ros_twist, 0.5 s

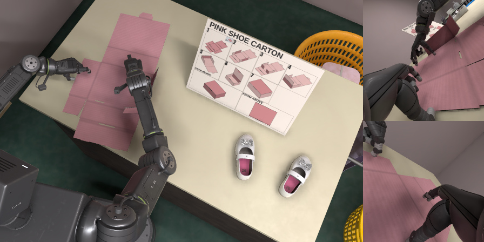R 667 -27 23, 22 12 -97, 85 46 25, 81, tips 12 -11 103, 20 88 105, 5 90 105, -8 34 55, -18 33 50. L 607 159 17, 17 -33 -93, -41 83 -37, 40, tips 10 -3 96, 13 -74 97, 5 -37 62, -8 -34 56, -18 -33 50. Base. Camera 41 -376 1281, 35 8 -93, 23 -97 0

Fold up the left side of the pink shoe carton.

right_twist: {linear: {x: 0.000, y: 0.000, z: -0.001}, angular: {x: 0.00, y: 0.00, z: 0.00}}
right_gripper: {position: 0.081}
right_thumb: {thumb_x: 0.000, thumb_y: 0.000, thumb_z: 0.000}
right_index: {index_x: 0.000, index_y: 0.000, index_z: 0.000}
right_middle: {middle_x: 0.000, middle_y: 0.000, middle_z: 0.000}
right_ring: {ring_x: 0.000, ring_y: 0.000, ring_z: 0.000}
right_little: {little_x: 0.000, little_y: 0.000, little_z: 0.000}
left_twist: {linear: {x: 0.000, y: -0.003, z: 0.019}, angular: {x: 0.00, y: 0.00, z: 0.00}}
left_gripper: {position: 0.038}
left_thumb: {thumb_x: 0.005, thumb_y: -0.001, thumb_z: 0.000}
left_index: {index_x: 0.000, index_y: 0.000, index_z: 0.000}
left_middle: {middle_x: 0.000, middle_y: 0.000, middle_z: 0.000}
left_ring: {ring_x: 0.000, ring_y: 0.000, ring_z: 0.000}
left_little: {little_x: 0.000, little_y: 0.000, little_z: 0.000}
cmd_vel: {linear: {x: 0.000, y: 0.000}, angular: {z: 0.000}}
